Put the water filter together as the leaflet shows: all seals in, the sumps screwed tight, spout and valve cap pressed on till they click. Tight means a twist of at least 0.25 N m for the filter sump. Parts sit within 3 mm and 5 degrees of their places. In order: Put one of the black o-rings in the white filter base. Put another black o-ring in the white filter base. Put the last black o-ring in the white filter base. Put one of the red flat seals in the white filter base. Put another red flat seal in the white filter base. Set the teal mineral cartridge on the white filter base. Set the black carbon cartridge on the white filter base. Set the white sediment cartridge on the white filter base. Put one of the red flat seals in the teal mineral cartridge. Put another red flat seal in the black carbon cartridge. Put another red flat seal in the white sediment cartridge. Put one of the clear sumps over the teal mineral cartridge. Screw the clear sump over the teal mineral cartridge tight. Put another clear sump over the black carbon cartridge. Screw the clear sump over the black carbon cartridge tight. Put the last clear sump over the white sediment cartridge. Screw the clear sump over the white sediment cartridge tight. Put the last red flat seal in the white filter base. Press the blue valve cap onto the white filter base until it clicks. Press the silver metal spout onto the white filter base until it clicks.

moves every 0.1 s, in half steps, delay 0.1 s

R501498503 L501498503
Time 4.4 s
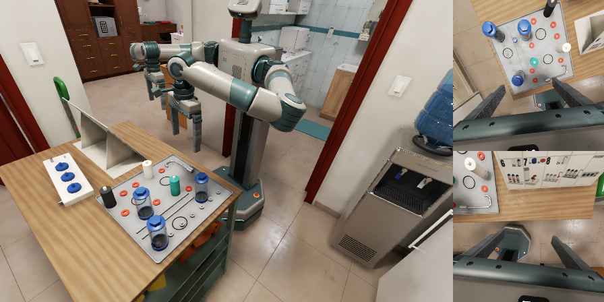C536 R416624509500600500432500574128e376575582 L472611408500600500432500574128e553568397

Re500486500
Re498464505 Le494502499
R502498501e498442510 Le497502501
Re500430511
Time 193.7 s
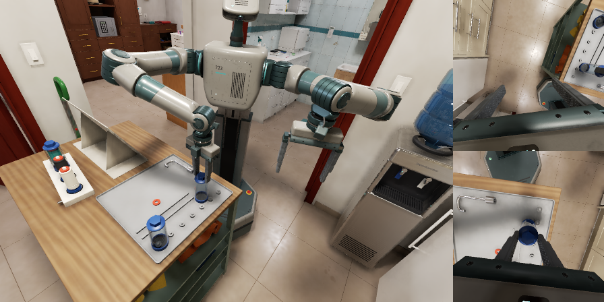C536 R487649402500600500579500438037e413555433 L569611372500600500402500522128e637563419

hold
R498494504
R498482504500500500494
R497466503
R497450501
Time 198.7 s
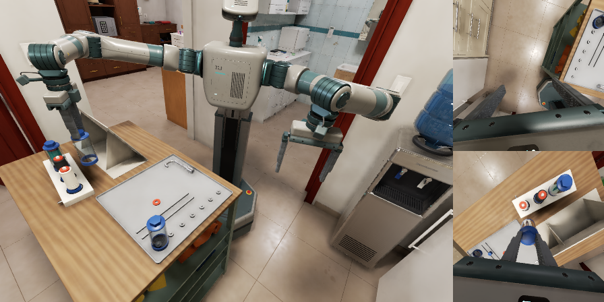C536 R370613411500600500477500597037e355553495 L568611372500600500402500522128e637564419

R421482510502452501500
R421482510501452503500
R422482509499452502500
R422482507499452502500
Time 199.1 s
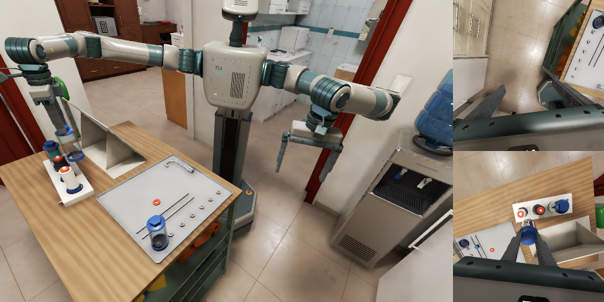C536 R355610412501600501447500585037e354553497 L568611372500600500402500522128e637564419

R422482507499454502500
R431486506499456502500
R443488505499462502500
R458502505499472502500
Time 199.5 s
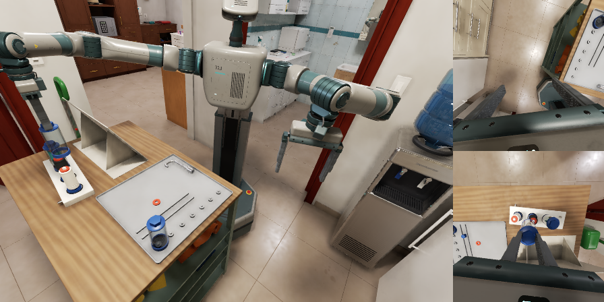C536 R343608413501600500428500570037e354553497 L568611372500600500402500522128e637564419

R474512504499482502500
R488516503
R498512504
hold
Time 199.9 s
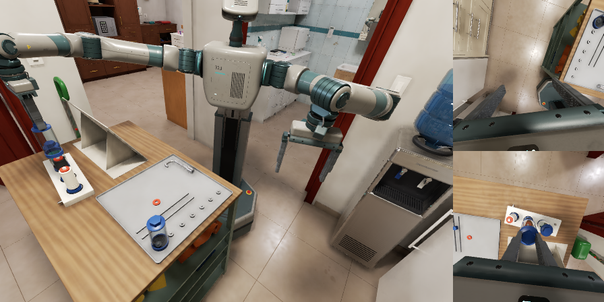C536 R337609413500600500420500559037e354554496 L568611372500600500402500522128e637564419

hold
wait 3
R504496502
R504496500e504492491
hold
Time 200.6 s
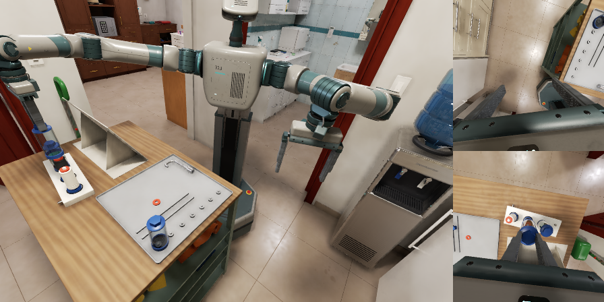C536 R337610413500600500419500559037e354554497 L568611372500600500402500522128e637564419

hold
R504496502
hold
hold
R503502503
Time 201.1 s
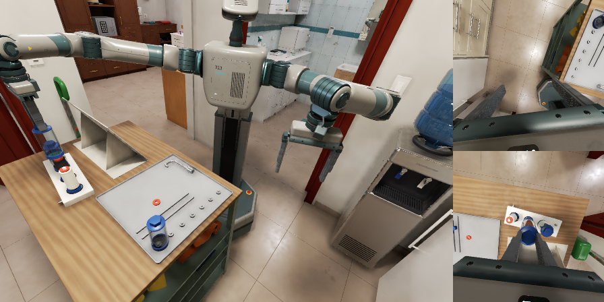C536 R337610413500600500419500559037e354554496 L568611372500600500402500522128e637564419

R503512503
R502530505
R502550505
R501570507
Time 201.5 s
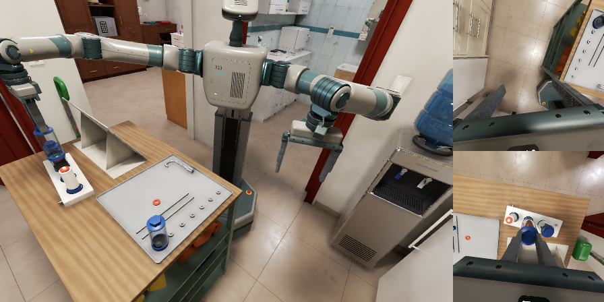C536 R338615413500600500419500559037e354555497 L568611372500600500402500522128e637564419

R501584507
R502586505
R502582505
R503566503
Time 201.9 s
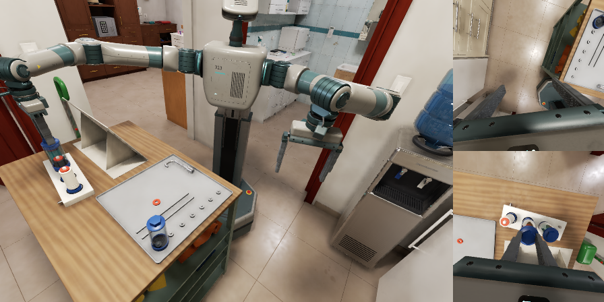C536 R338628414500600500419500559037e353560498 L568611372500600500402500522128e637564419

R504550502
R502536501
R502526501
R502522501
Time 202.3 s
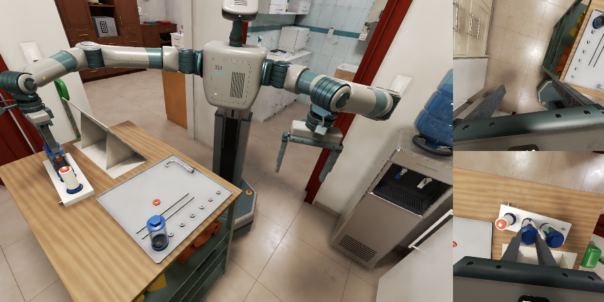C536 R338637414500600500419500559037e352564498 L568611372500600500402500522128e637564419

R503516499
R503510499
R502502501500502500500
R501502503500516500500
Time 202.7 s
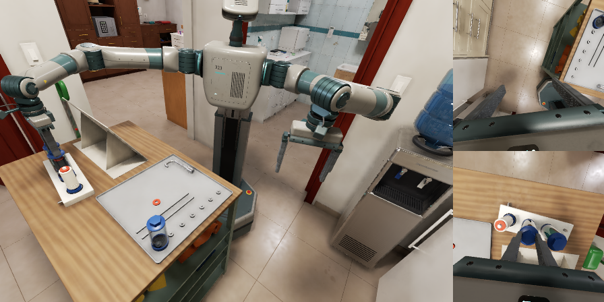C536 R338640413500600500419500559037e352565498 L569611372500600500402500522128e637564419

R501502503500536500500e503494493
R501502503500570500500
R501502503500600500500
R501502503500622500500
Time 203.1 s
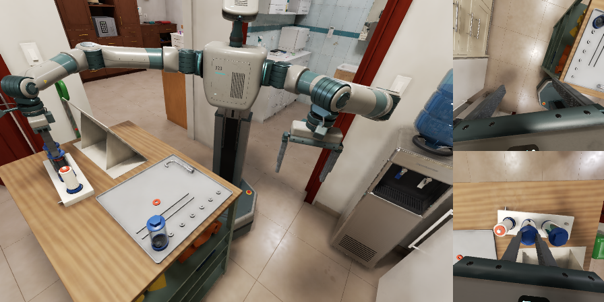C536 R338640413500600500437500578037e353565497 L569611372500600500402500522128e637564419

R501502503500632500500
R500500504500634500500
R500500504500636500500e502494490
R500500504500636500500
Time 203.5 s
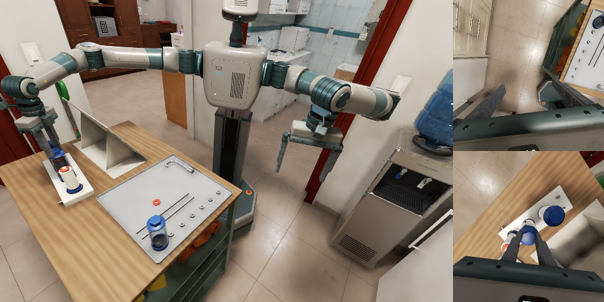C536 R338640413500600500518500598037e353565498 L569611372500600500402500522128e637564419

R501500503500636500500
R501500503500634500500
R501500503500634500500
R501500503500634500500
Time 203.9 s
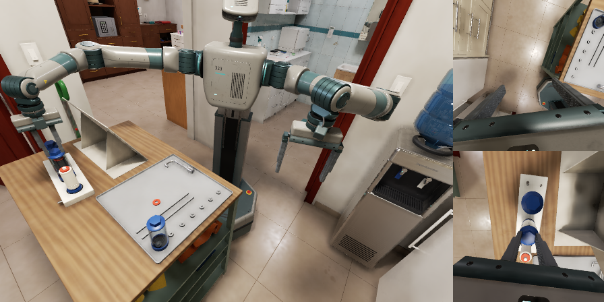C536 R338640413500600500577500563037e353564498 L569611372500600500402500522128e637564419

R501500503500634500500e503494493
R500500504500634500500
R500498504500634500500
R501498503500636500500
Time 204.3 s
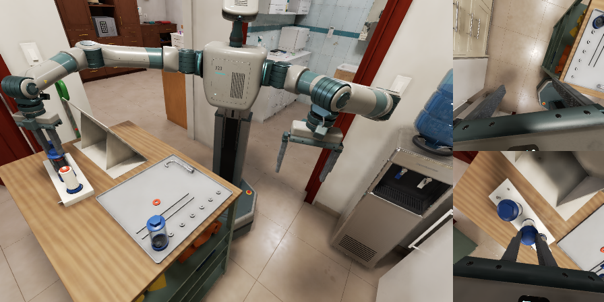C536 R338640413500600500599500489037e353563497 L569611372500600500402500522128e637564419

R501498503500636500500
R501498503500636500500
R501498503500634500500e503496493
R500498504500634500500
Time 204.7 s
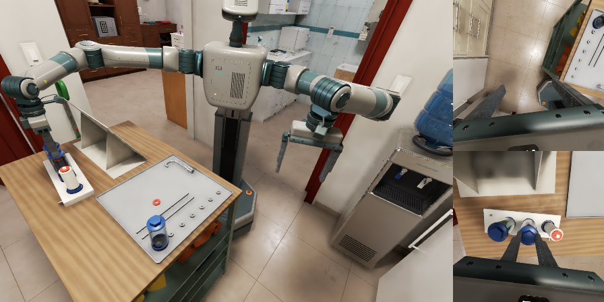C536 R338640413500600500561500421037e353563497 L568611372500600500402500522128e637564419

R500498504500634500500
R500498504500634500500
R500498504500634500500e503492493
R500498504500634500500
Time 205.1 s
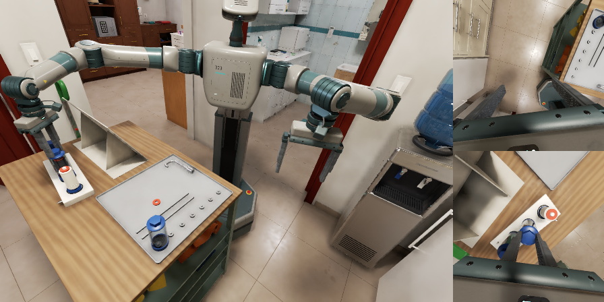C536 R338640413500600500476500403037e353562497 L569611372500600500402500522128e637564419

R500496504500630500500
R500496504500614500500
R500496504500596500500
R500496504500570500500
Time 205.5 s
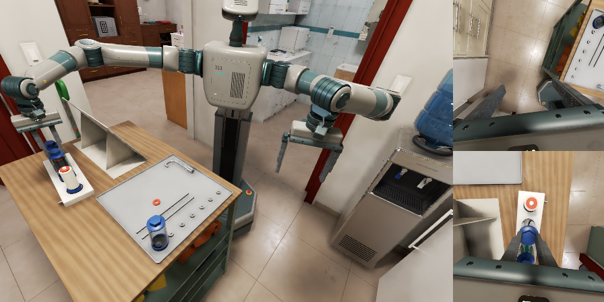C536 R338640413500600500419500441037e353562497 L568611372500600500402500522128e637564419

R500496504500546500500
R500496504500524500500
hold
hold
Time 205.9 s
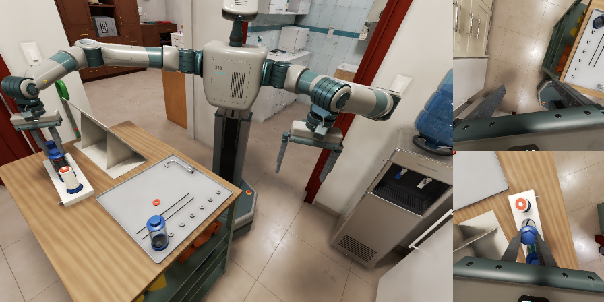C536 R338640413500600500409500459037e353562498 L568611372500600500402500522128e637564419

hold
R500496504502500501515
R500496504502500501513
hold
hold
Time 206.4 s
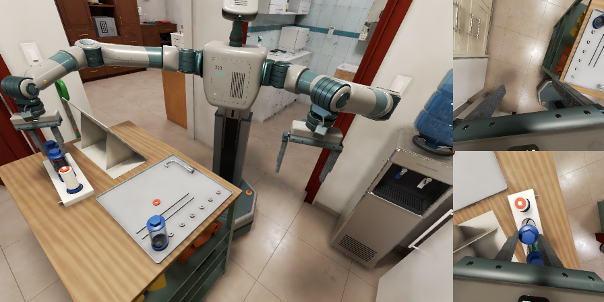C536 R338640414500600500408500460050e353562497 L568611372500600500402500522128e637564419

R504498500500496500500
R504494502500484500500
R502490501500464500500
R499488502498430499500
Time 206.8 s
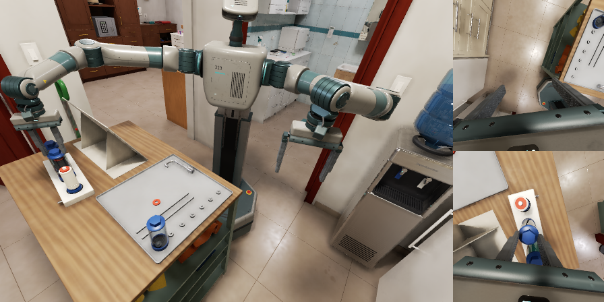C536 R338640414500600500409500458050e353562497 L568611372500600500402500522128e637564419

R499492502498400499500
R501496503500378500500e502502495
R501498503499370502500
R502496501499366502500
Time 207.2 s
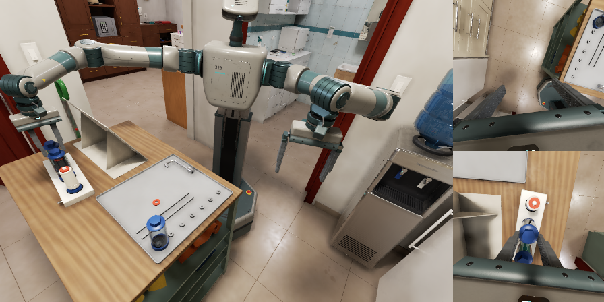C536 R337639414500600500442500419050e353562497 L568611372500600500402500522128e637564419

R502498501500366500500
R504498502500366500500e503498493
R504498502500366500500
R502496501500366500500
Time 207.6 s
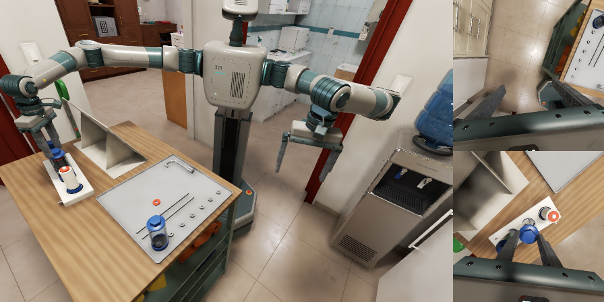C536 R338639414500600500527500404050e353562497 L568611372500600500402500522128e637564419

R502496501500366500500
R501498503500366500500
R501498503500364500500
R503498503500364500500
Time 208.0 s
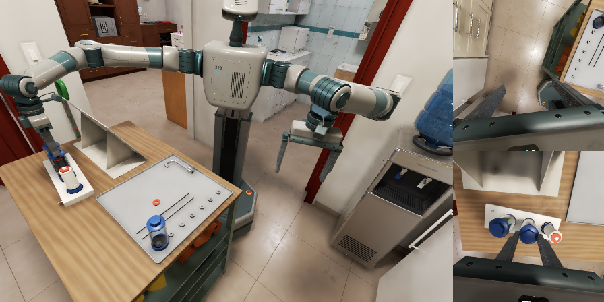C536 R338639413500600500588500452050e353563497 L568611372500600500402500522128e637564419

R503498503500366500500e502502496
R503498503500366500500
R502496501500366500500
R502496501501366498500
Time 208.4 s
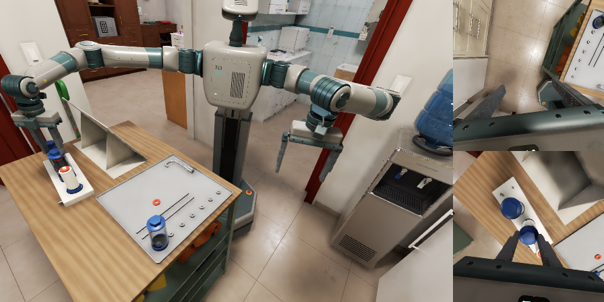C536 R338639414500600500595500530050e353563498 L568611372500600500402500522128e637563419

R502498501501366498500e504500491
R501498503500366500500
R501498503500366500500
R501496503500366500500
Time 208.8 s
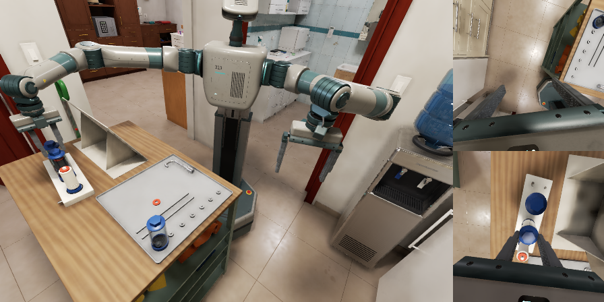C536 R338639413500600500545500589050e353564498 L568611372500600500402500522128e637564419

R502498501500366500500
R502498501500366500500
R501498503500372500500e502502495
R501496503500386500500
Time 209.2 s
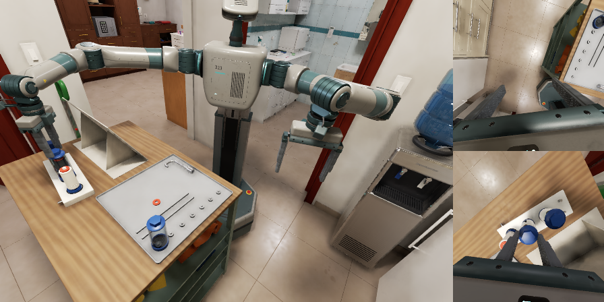C536 R338639413500600500468500595050e353565498 L568611372500600500402500522128e637564419

R501496503500406500500
R504498502500430500500
R504498502500454500500
R502498501500476500500
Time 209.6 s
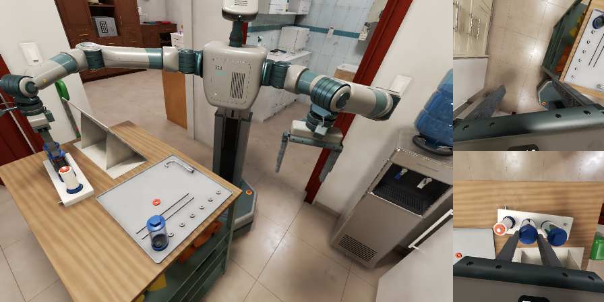C536 R338639414500600500424500565050e352565498 L568611372500600500402500522128e637564419

R501498503500490500500
R501498503
R503498503500500500483
hold
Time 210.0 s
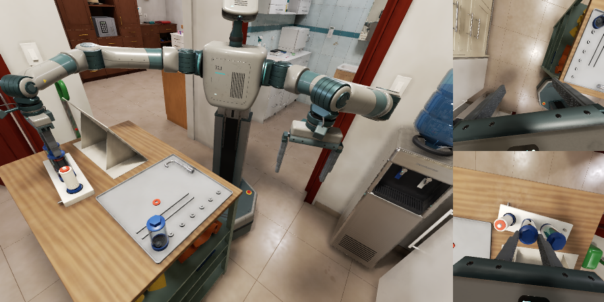C536 R338639414500600500419500559050e353565498 L568611372500600500402500522128e637564419

hold
hold
R501496503500502500500
R501496503500516500494
R501498503500538500500
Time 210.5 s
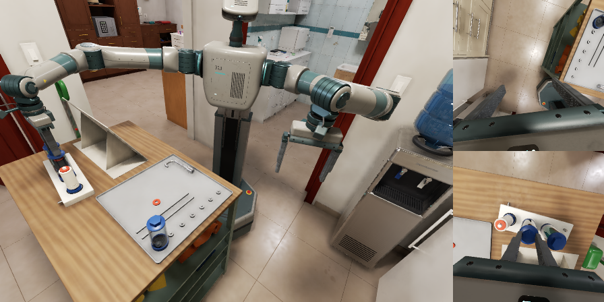C536 R338639413500600500420500559037e352565498 L568611372500600500402500522128e637564419

R501498503500570500500e503494488
R501498503500600500500
R501498503500620500500
R501498503500630500500
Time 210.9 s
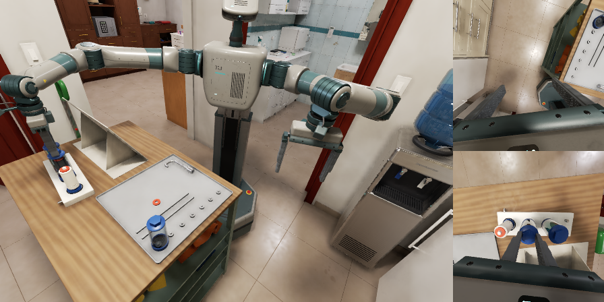C536 R338639413500600500444500583037e353564498 L569611372500600500402500522128e637564419

R501498503500634500500
R501498503500634500500
R501498503502636501500e504496491
R501498503502634501500
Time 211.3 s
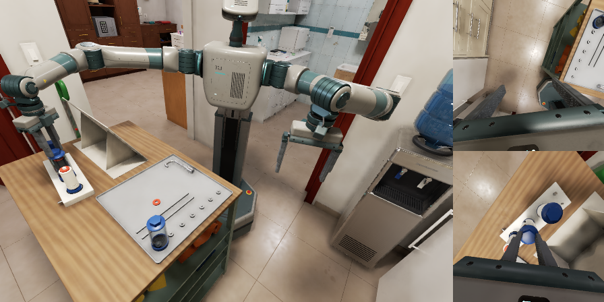C536 R338639413500600500518500598037e352565498 L568611372500600500402500522128e637564419

R501498503502634501500
R501498503500634500500
R500498504500636500500e503492493
R500498504500636500500
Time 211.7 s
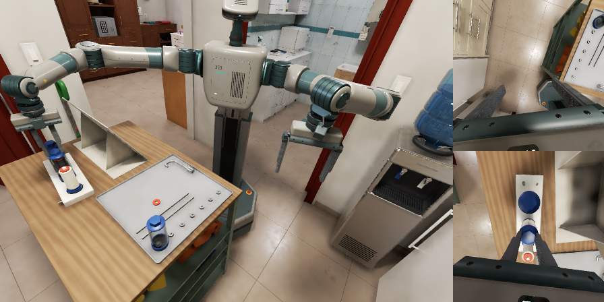C536 R338640413500600500588500547037e353564498 L568611372500600500402500522128e637563419

R501498503500634500500
R501498503500634500500
R501498503500634500500
R501498503500636500500
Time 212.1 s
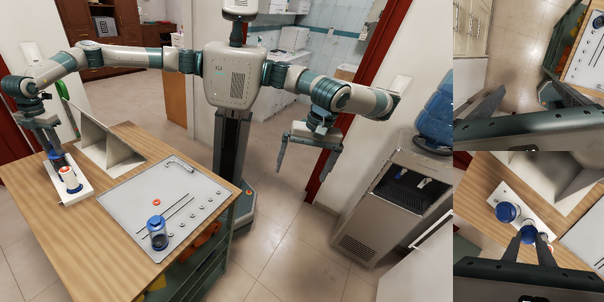C536 R338640413500600500595500469037e353563498 L568611372500600500402500522128e637564419

R501498503500634500500
R501498503500634500500e503496493
R501498503500634500500
R501498503500636500500
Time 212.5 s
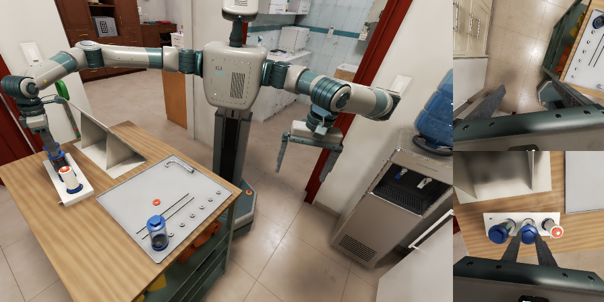C536 R338640413500600500544500410037e353563497 L568611372500600500402500522128e637564419

R501498503500636500500
R501496503500634500500e504492491
R501496503500632500500
R501496503500628500500
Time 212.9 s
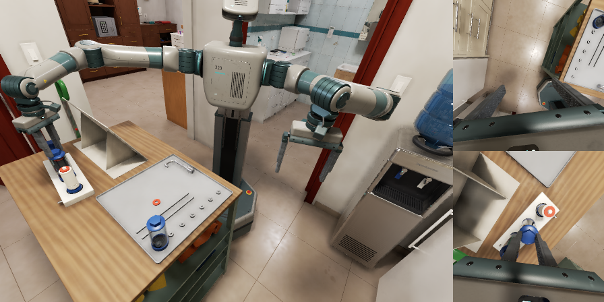C536 R338640413500600500476500403037e353562497 L568611372500600500402500522128e637564419

R501496503500614500500
R501496503500596500500
R501496503500570500500
R501496503500546500500
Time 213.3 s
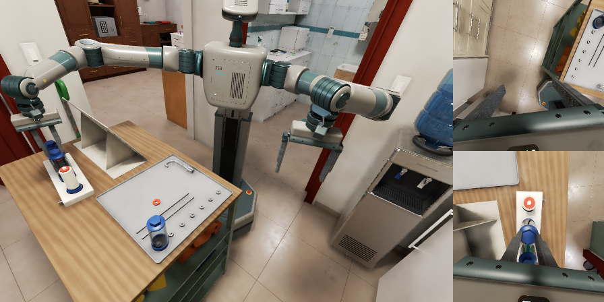C536 R338640413500600500419500441037e353562497 L568611372500600500402500522128e637564419

R501496503500524500500
hold
hold
hold
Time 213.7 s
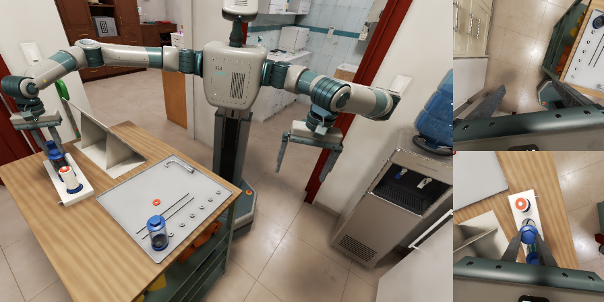C536 R338640413500600500409500459037e353562497 L568611372500600500402500522128e637564419

R501496503500500500514
hold
hold
R502498501
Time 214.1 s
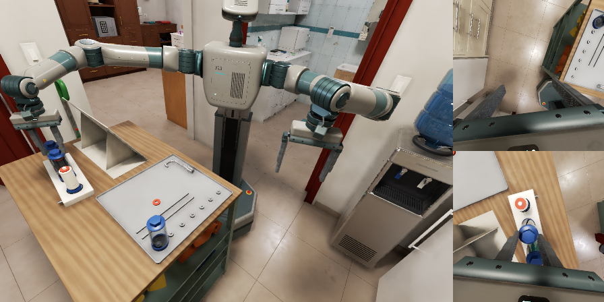C536 R338640414500600500409500459051e353562497 L568611372500600500402500522128e637564419

R502498501500498500500
R502498501500484500500
R503498503500466500500
R503498503500432500500
R503498503500400500500e502500495
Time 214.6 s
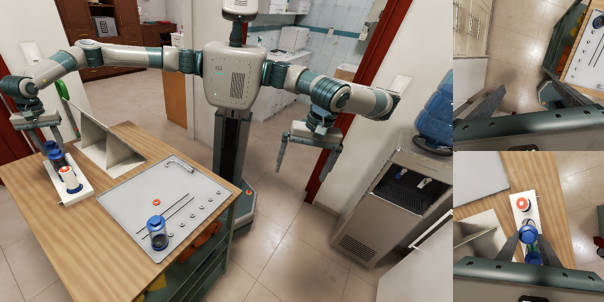C536 R338640413500600500412500452051e353562497 L568611372500600500402500522128e637564419

R501498503500378500500
R502496501500368500500
R502496501500366500500
R502496501498366499500
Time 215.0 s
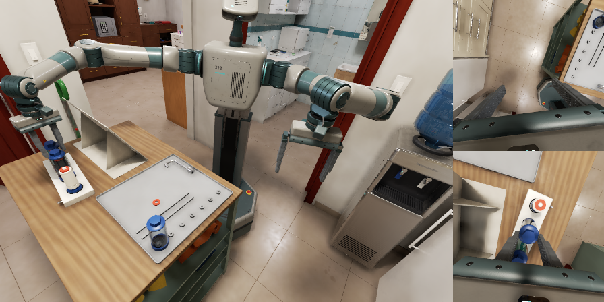C536 R338640414500600500459500409051e353562497 L568611372500600500402500522128e637564419

R502496501498366499500e502498495
R501498503498366499500
R503498503499366502500
R504496502499366502500
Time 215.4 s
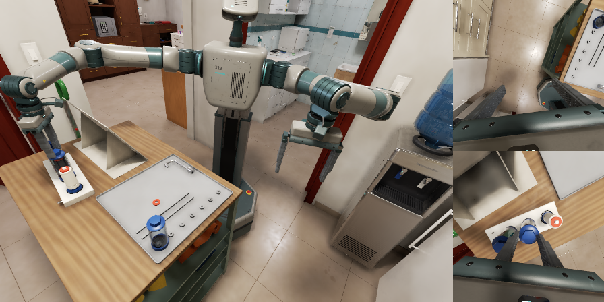C536 R338640413501600500545500411051e353562497 L568611372500600500402500522128e637564419

R502498501500366500500
R502496501500366500500
R501498503500366500500
R501498503500364500500e502500495
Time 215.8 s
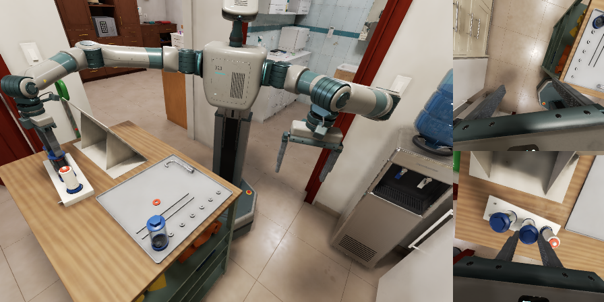C536 R338640413500600500592500461051e353563497 L568611372500600500402500522128e637564419

R501498503500364500500
R502498501500366500500
R502498501500366500500
R501500503500366500500
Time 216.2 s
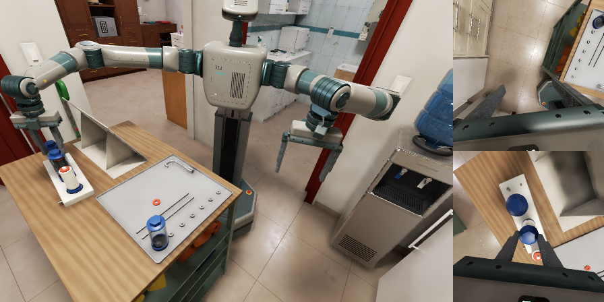C536 R338640413500600500588500548051e353564497 L568611372500600500402500522128e637564419

R501498503500366500500e502500490
R501498503500366500500
R504496502500366500500
R504496502500366500500
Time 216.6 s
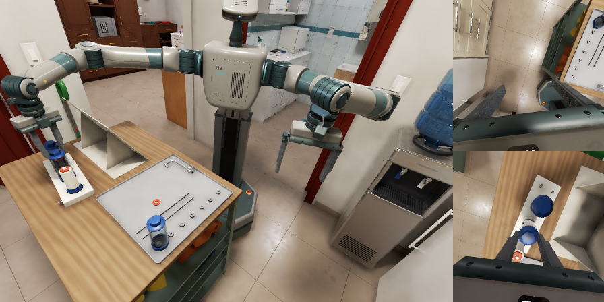C536 R338640413500600500536500593051e353564498 L568611372500600500402500522128e637564419

R503498503500368500500
R501498503500372500500
R501498503500386500500e502502490
R501496503500404500500
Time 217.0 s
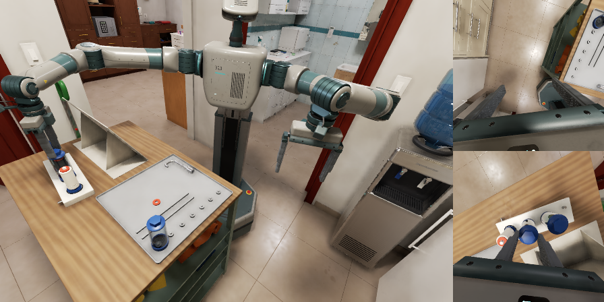C536 R338640414500600500451500587051e352565498 L568611372500600500402500522128e637564419

R502496501500430500500
R502496501500454500500
R502498501500476500500
hold
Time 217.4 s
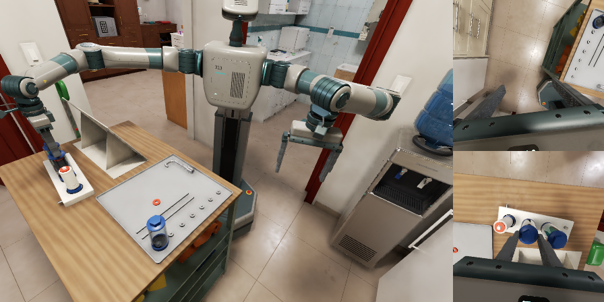C536 R338640414500600500422500562051e352565498 L568611372500600500402500522128e637564419

hold
R501496503499500502482
hold
R501496503
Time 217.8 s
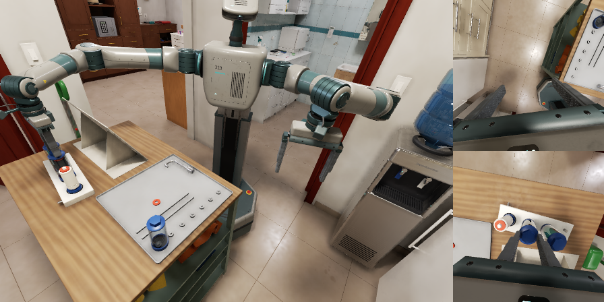C536 R338640413500600500419500559037e352565498 L568611372500600500402500522128e637564419

hold
R501496503500502500495
R501496503500514500500
R501498503500534500500
R501498503500564500500
